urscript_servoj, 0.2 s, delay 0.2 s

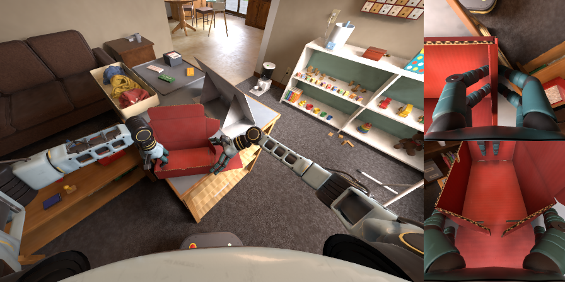R joints 35 32 -52 83 98 -59 17, 469 -17 846, -4 82 -57, 100 5 0, 112, tips 19 -81 121, 19 82 121, -19 79 123, -19 -79 123. L joints 60 53 -78 106 69 -84 -34, 445 216 855, 1 1 -100, -5 100 1, 3, tips 19 9 127, 19 -10 127, -19 -9 127, -19 10 128. Torso joints 717. Base. Head -3 53. Camera 128 -3 1413, 60 -3 -80, -5 -100 0
servoj([0.6049, 0.5630, -0.9148, 1.4513, 1.7091, -1.0361, 0.3002]) # right
rq_move(0) # right
set_thumb([0.019, -0.081, 0.121]) # right
set_index([0.019, 0.082, 0.121]) # right
set_middle([-0.019, 0.079, 0.123]) # right
set_ring([-0.019, -0.079, 0.123]) # right
servoj([1.0466, 0.9168, -1.3545, 1.8489, 1.2009, -1.4594, -0.5974]) # left
rq_move(248) # left
set_thumb([0.019, 0.009, 0.127]) # left
set_index([0.019, -0.010, 0.127]) # left
set_middle([-0.019, -0.009, 0.127]) # left
set_ring([-0.019, 0.010, 0.128]) # left
set_torso([0.717])
set_base([0.000, 0.000, 0.0000])
set_head([-0.0506, 0.9188])

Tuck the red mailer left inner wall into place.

servoj([0.6071, 0.5587, -0.9170, 1.4473, 1.7073, -1.0372, 0.2991]) # right
set_thumb([0.019, -0.080, 0.122]) # right
set_index([0.019, 0.078, 0.123]) # right
servoj([1.0429, 0.9132, -1.3560, 1.8378, 1.1991, -1.4522, -0.6058]) # left
rq_move(255) # left
set_thumb([0.019, -0.006, 0.120]) # left
set_index([0.019, 0.012, 0.115]) # left
set_middle([-0.019, 0.011, 0.115]) # left
set_ring([-0.019, -0.017, 0.110]) # left
set_base([0.000, 0.000, 0.0002])
